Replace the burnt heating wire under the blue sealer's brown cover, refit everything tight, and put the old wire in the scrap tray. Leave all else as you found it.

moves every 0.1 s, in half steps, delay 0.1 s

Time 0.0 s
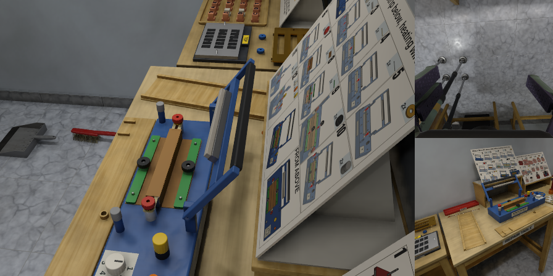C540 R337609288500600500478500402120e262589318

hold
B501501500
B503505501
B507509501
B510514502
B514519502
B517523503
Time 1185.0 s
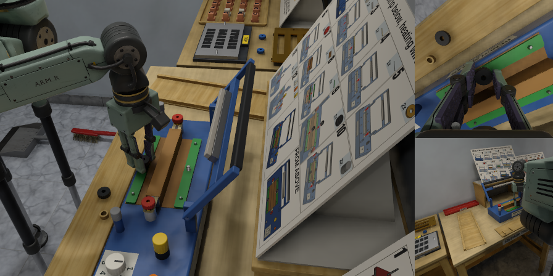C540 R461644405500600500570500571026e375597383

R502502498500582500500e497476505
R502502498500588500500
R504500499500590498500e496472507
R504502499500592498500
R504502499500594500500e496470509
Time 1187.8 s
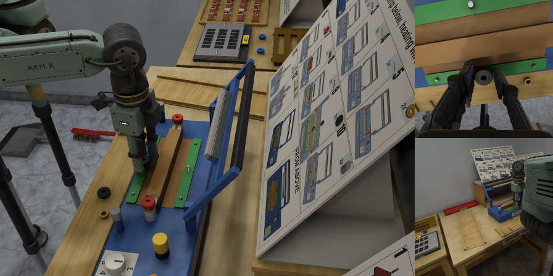C540 R461645404499600500469500405034e373581388

R500500500500498500500
R502500498500476498500
R504500499500446498500
R502502498500426500500e504524493
R500502500498416500500
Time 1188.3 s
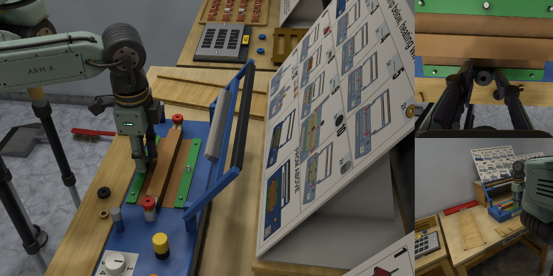C540 R462645404500600501496501400034e373584387

R500500500498412500500e504526493
R502498500500406500500
R500500500500404500500e506526493
R500500500500402500500
R500498500500400500500e506526493
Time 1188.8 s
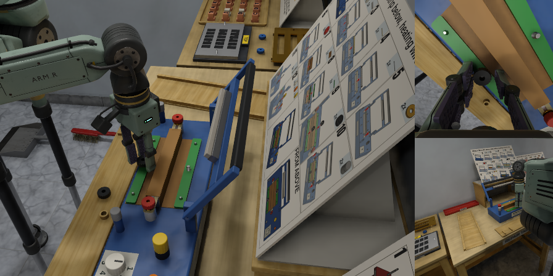C540 R462645404500600500574500433034e374592385

R500500502500398500500
R500500502500398500500e507524495
R500500500500402500500e507516497
R500500500500402500500e500488502
R500500500498404500500e500488502
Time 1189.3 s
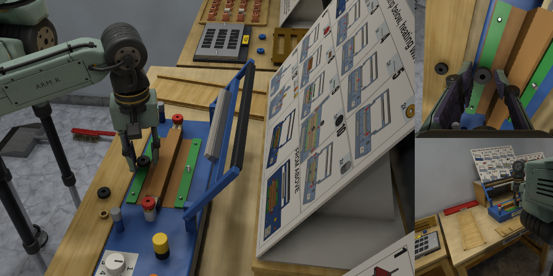C540 R462644404500600501598500521034e375599383

R500500500498406500500e502506498
R500500500500412500500e505518497
R500500500500418500500e497488503
R500500502500424500500e495480505
R498498502500452500500
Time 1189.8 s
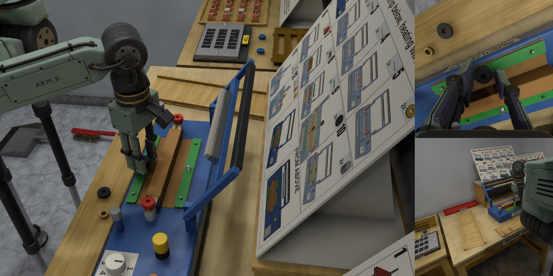C540 R462644404500600500548500587034e375597383

R500498500500482500500
hold
hold
R500500500500500500489
hold
hold
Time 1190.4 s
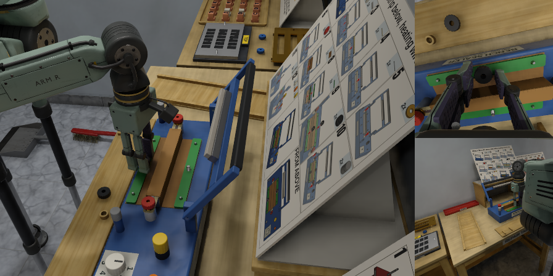C540 R462644405500600500535500594034e375597383

hold
hold
hold
R500500500500530500500
R500502502500558500500e497484503
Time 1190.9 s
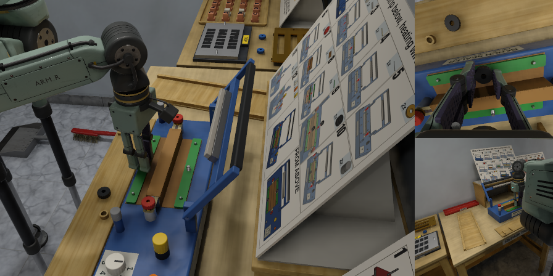C540 R462644405500600500535501594026e375597383

R500502502502570500500
R500500502502574500500e495478505
R500500502500580500500
R500502502500584500500e495474505
R500502502500586500500
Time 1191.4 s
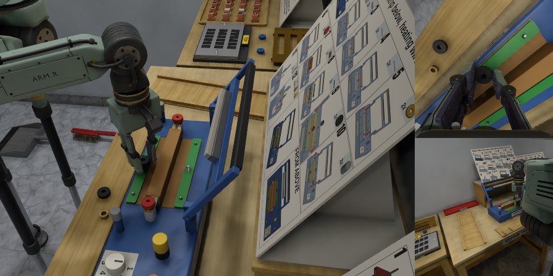C540 R462644404500600500585500553026e374592385

R502502502500588500500e496472507
R502502502502590500500
R502502502502590500500e498470510
R503502503500592500500
R503502503500594500500e499488504
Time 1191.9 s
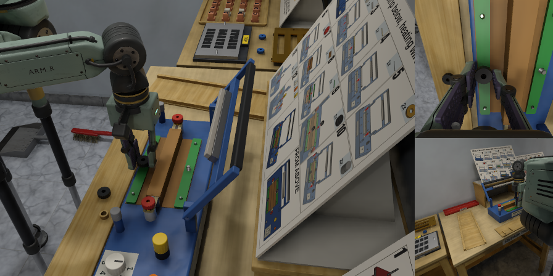C540 R461644404499600500596501474026e373584387

R503502503500590498500e498504498
R503500503500588498500
R504500501500588498500e500494502
R504500501500584498500e500508498
R504500499500582498500
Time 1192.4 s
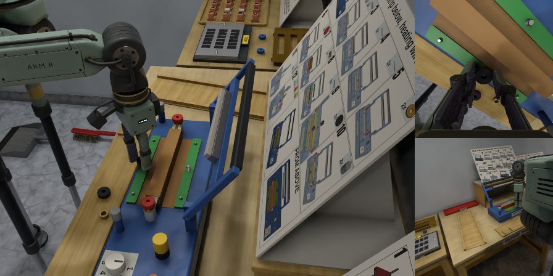C540 R461644404499600500543500410026e373581388

R504502499500578498500
R504502499500572498500e500510498
R504502499500564498500
R504502499500538498500
hold
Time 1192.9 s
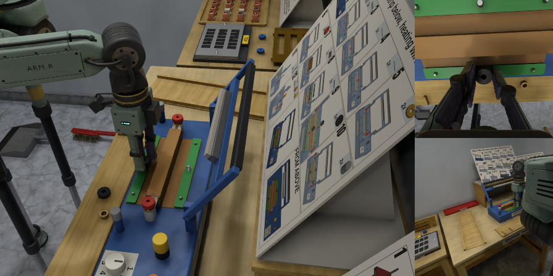C540 R461644405500600501475500403026e373582387

R502502498498502500500
hold
hold
R500500500500500500500
hold
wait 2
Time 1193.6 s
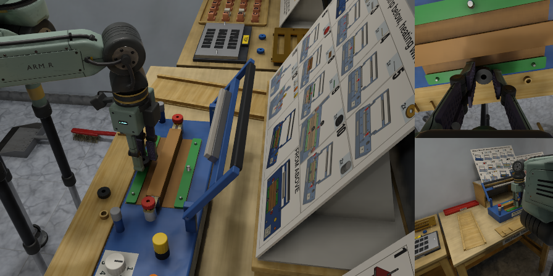C540 R461644405500600500469500405026e372582388

R500500500500500500514
R500500500500500500507
hold
hold
R500500500500498500500
R502500498500474500500
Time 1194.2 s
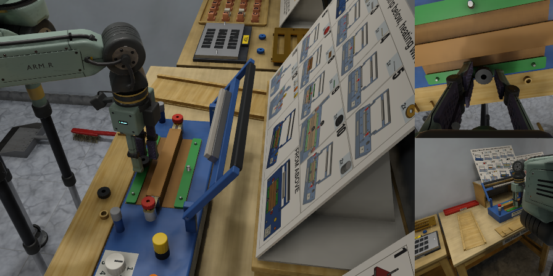C540 R461644405500600500469500405033e372582388

R502502498500444498500
R502502500500424498500e502526492
R502500500500418500500
R502498500500412500500e508524492
R502500498500406500500
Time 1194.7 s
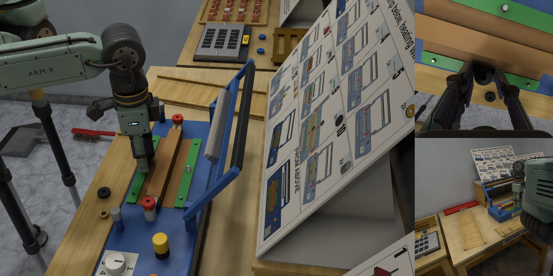C540 R461644404500600500520500402033e373587386

R502502498498402500500e508528493
R502502500500404500500
R500500502500400500500e507526495
R500500500500400500500
R500502500500400500500e507524495
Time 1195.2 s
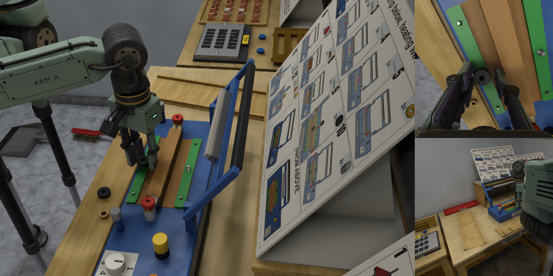C540 R462645404500600501590500457033e375595384

R500502500500398500500
R500502500498400500500e498490502
R500502500498404500500e497482503
R498500500500408500500
R500500500502412500500e503518497
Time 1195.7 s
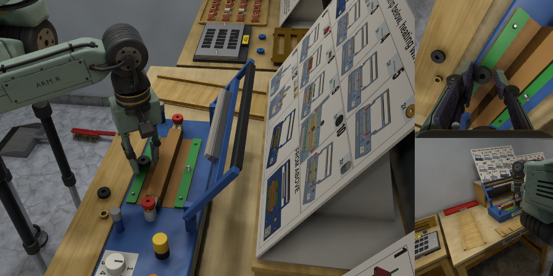C540 R462645404500600500588500548033e375597383

R500500500500416500500e498484502
R498500502500424500500e495478503
R498500502500450500500
hold
hold
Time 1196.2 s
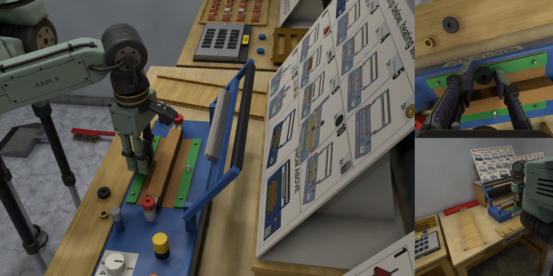C540 R462645405500600500536500593033e375597383

R500500500500500500500
hold
R500500498500500500490
hold
hold
hold
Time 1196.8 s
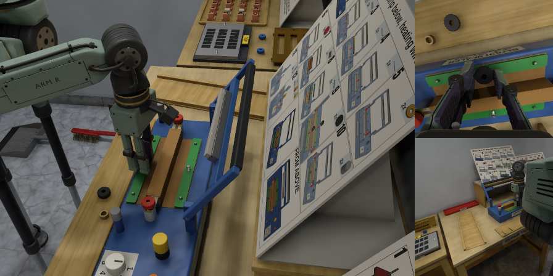C540 R462645404500600500535500594027e375598383

hold
hold
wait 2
R500500500500528500500
R500500500500558500500e497482503
R500500500500570500500
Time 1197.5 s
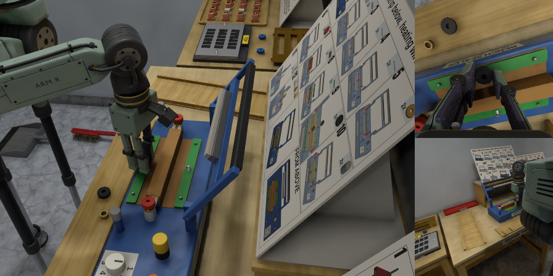C540 R462645404500600500548500588026e375597383

R502500500500576500500e497476505
R502500502500580500500
R500500502500582500500e497474505
R500500502500586500500
R502500502500588500500e498470508
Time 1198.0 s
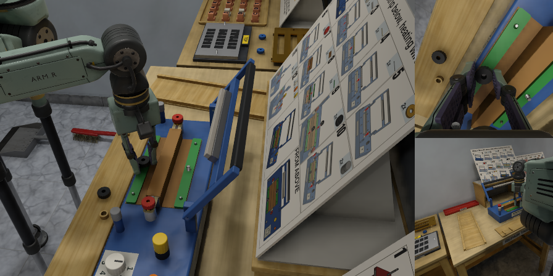C540 R461645404500600500595500532026e374591385

R502500502500590500500
R502500502500592500500e498468510
R502500502500592500500
R502500502500590500500
R504500501500588498500e500500500
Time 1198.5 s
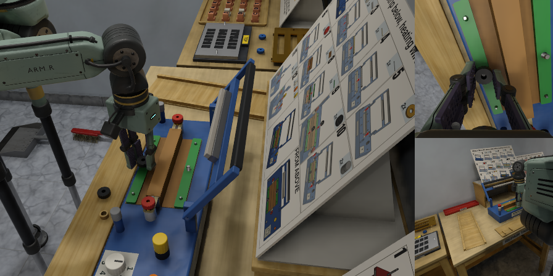C540 R461645404499600500586500449026e373583387

R504500501500590498500
R504500499500586498500
R504498499500586498500e500506500
R504500499500582498500
R505500497500578498500
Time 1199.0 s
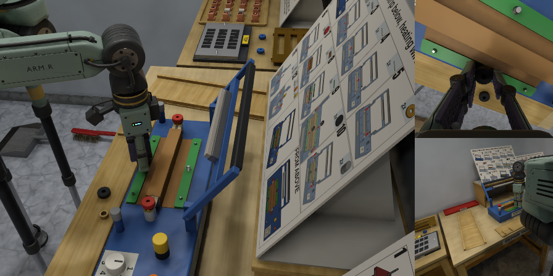C540 R461645404499600500521500402026e372582387

R505500497498574500500e502500498
R505500497498564500500e503516495
R505500497498538498500
R505500495498514498500
R505500495
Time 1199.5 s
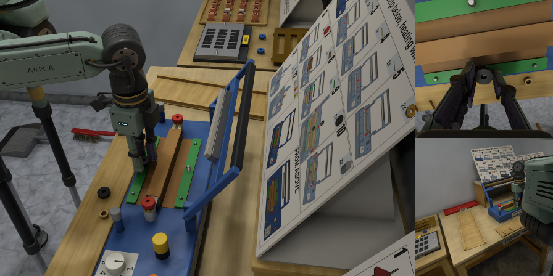C540 R461645405500600500469500405026e372583387

hold
R500500500500500500500
hold
hold
hold
R500500498500500500508
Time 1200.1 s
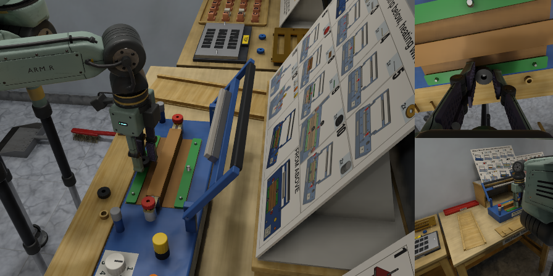C540 R461645405499600500468500405026e373583387

hold
hold
hold
R500500500500496500500
R502500500500472498500
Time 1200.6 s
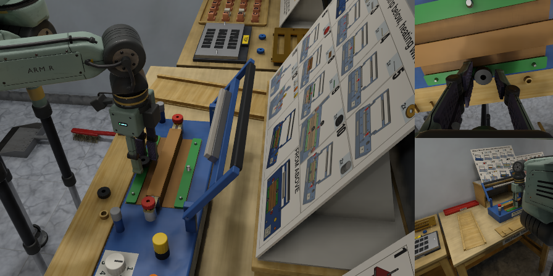C540 R461645404499600500468500405034e373583387

R506498499498442498500
R505498497498424500500e506522493
R502500498500416500500
R502500500500412500500e506526493
R502500500500406500500
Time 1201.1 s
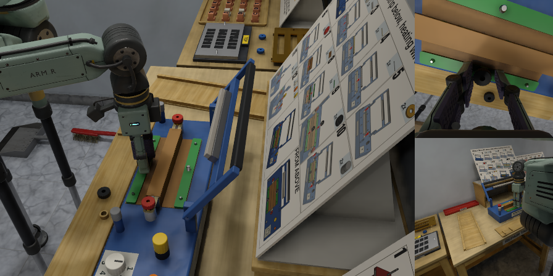C540 R462645404500600500521500402034e373589385

R502500500500406500500e508526492
R502500500500402500500
R500502500500400500500e505524495
R500502500500398500500
R500500500500400500500e507524495
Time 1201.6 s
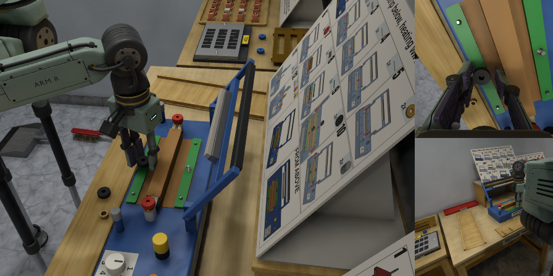C540 R462645404500600501590500457034e375597383

R500500500500398500500e500496500
R500500500498400500500e497484503
R500500502498404500500
R500498502500406500500e502508498
R500498500500412500500e497482503
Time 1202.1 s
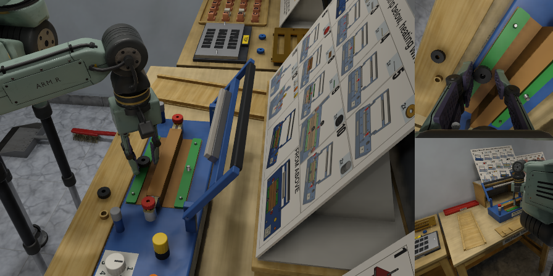C540 R462645404500600500588500548034e375599383

R500498500500416500500e497484503
R500500500500424500500
R500500500500450500500
hold
R500500500500498500500
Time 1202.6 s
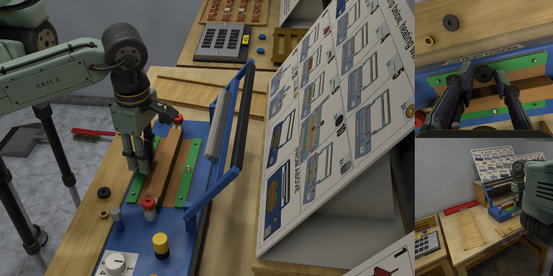C540 R462645404500600500536500593034e375599383

hold
R500500500500500500489
hold
hold
hold
hold
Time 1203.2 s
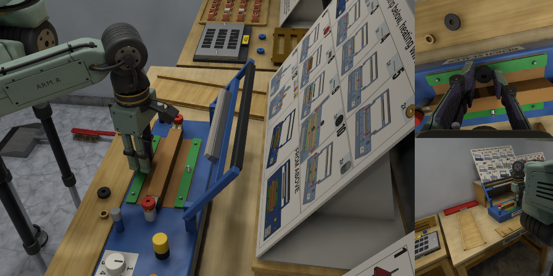C540 R462645404500600500534500594027e375599383

hold
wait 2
R500500500500528500500e498486502
R500500500500558500500
R500500500500570500500e495478503
R500500502500574500500
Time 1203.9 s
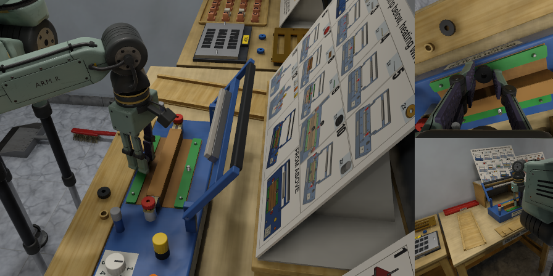C540 R462645404500600500554500584027e375597383

R500500502500580500500e495476505
R500500502502584500500
R500500502502586500500e496474507
R499500504500588500500
R501500504500588500500e496470509
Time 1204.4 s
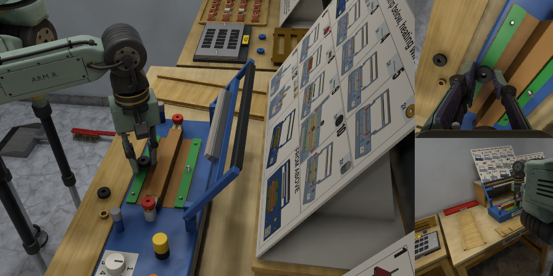C540 R461645404500600500597500524027e374591385

R501502504500592500500
R503502503500590498500e498472510
R503502503502592498500
R504502501500590498500
R502502498500590498500e500500500
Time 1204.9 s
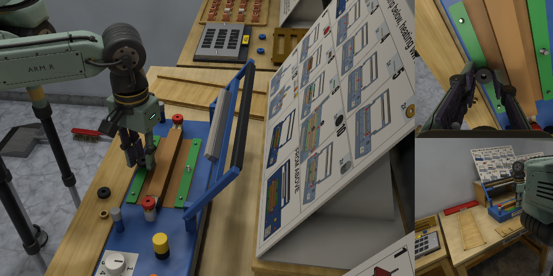C540 R461645404500600500582500443026e373583387

R502502498500588498500
R502502498500584500500e500504498
R502502498500582500500e501510496
R502502498500578500500
R502502498498574498500
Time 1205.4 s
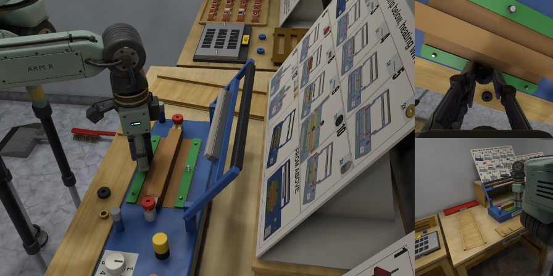C540 R461645405499600500514500401026e373583387

R502500498498566498500e498512498
R502500498500540500500
hold
hold
R502500498500500498514
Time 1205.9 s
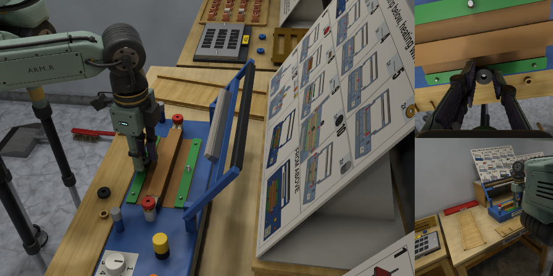C540 R461645405500600500469500405026e373584387

R502500498500498498507
R500500498
hold
R500500500498496500500
R500500500498468500500
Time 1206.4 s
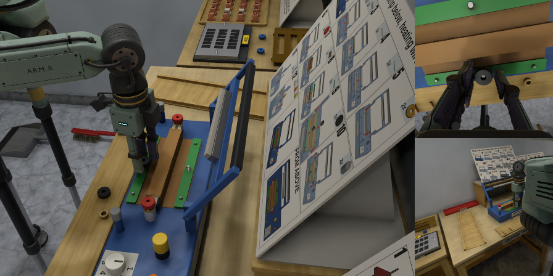C540 R461645404500600501469501405033e372584387

R500500500500438500500
R502500500500422500500
R502500500500416500500e508526492
R500500498500412502500
R500500498500406500500e508526493
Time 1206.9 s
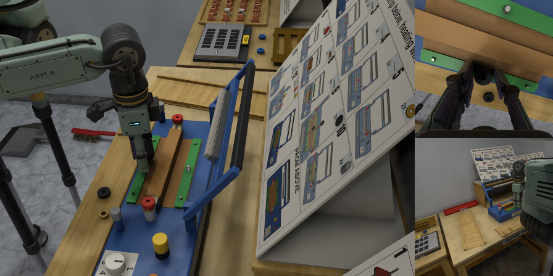C540 R462645404500600500524500403033e373590385

R500502500500402500500
R500502500500402500500e505526495
R502500500500400500500
R500500502500400500500e507522495
R500500502500400500500e500490502
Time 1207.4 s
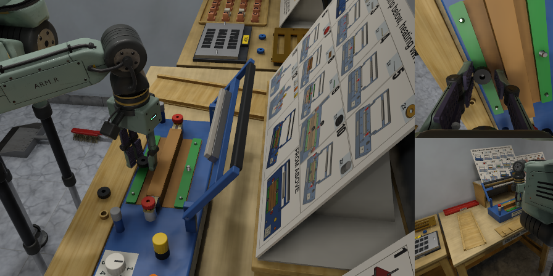C540 R462645404500600501592500461033e375598383

R500500502498400500500e498486502
R500500500498402500500
R500500500500406500500e502512498
R498502500500410500500e495484505
R498498500500412500500e495486503
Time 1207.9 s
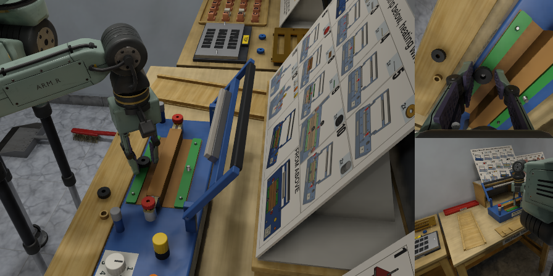C540 R462645404500600500586500551033e375599383

R500498500500418500500
R502502500500430500500e505516497
R500502500500458500500
R498500502500484500500
hold
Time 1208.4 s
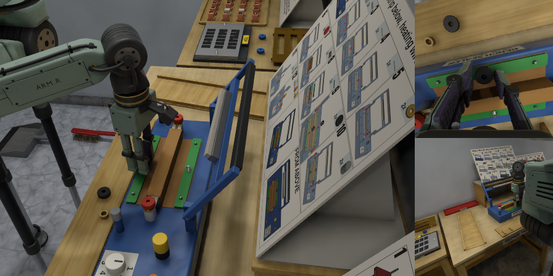C540 R461645404500600500536500593033e375600383

hold
R502500500500502500489
hold
hold
hold
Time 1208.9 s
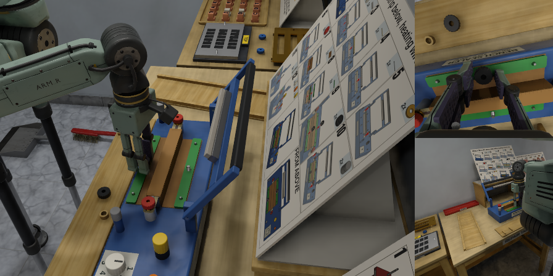C540 R461645405500600500535500594033e375600383

hold
hold
R500500500
hold
hold
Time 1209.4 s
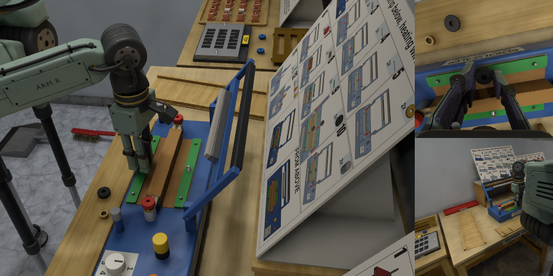C540 R461645405500600500535500594026e375600383

hold
R500498500500528500500
R500498500500556500500e497482503
R500498500500570500500
R500498500500574500500
R500498502500580500500e495476503
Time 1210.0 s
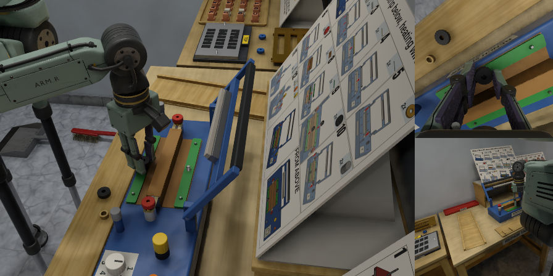C540 R461645404500600500570500572026e375597384

R500500502500584500500
R500500502500584500500e494474507
R500500502502588500500
R500500500500590500500e494472507
R502500500500590500500
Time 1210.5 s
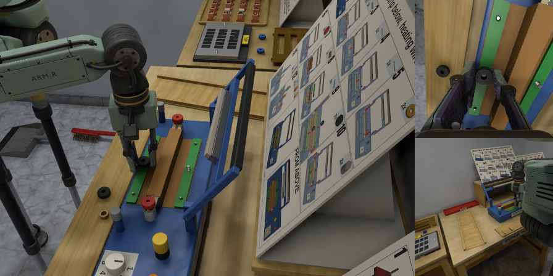C540 R461645404500600500600500499026e373591385

R502500500500592500500e496468509
R502500500500590498500
R502500500500588500500e495468511
R502500498500588500500e499486504
R502500498500588500500e498504498
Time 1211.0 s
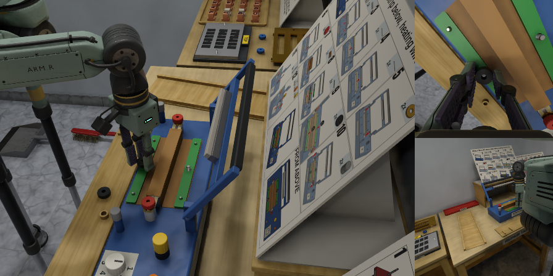C540 R461645404499600500565501424026e373583388

R502500498500586500500
R500500498498582500500e498494502
R500500498498578498500e497508497
R500498498498572500500
R500498498500564500500
